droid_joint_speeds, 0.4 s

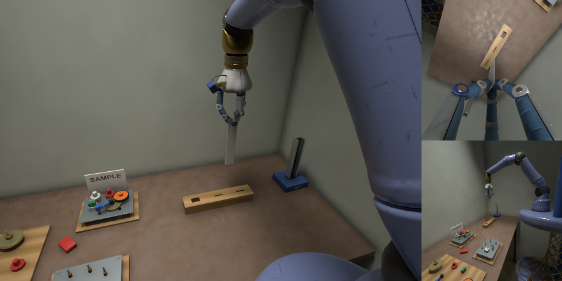R joints -33 30 -24 81 12 72 -6, 549 142 308, 0 -1 -100, 97 24 0, 0, tips 0 -10 147, 6 4 146, -6 4 146. Torso joints 591. Base. Camera -51 249 586, 87 -7 -50, -7 -100 2

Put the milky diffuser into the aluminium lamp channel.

[0.20, -0.02, -0.02, -0.33, -0.02, 0.36, -0.16, 1.00, 0.000, 0.000, 0.000, -0.007, 0.002, -0.002, 0.007, 0.007, -0.003, 0.000, 0.000, 0.000, 0.000]
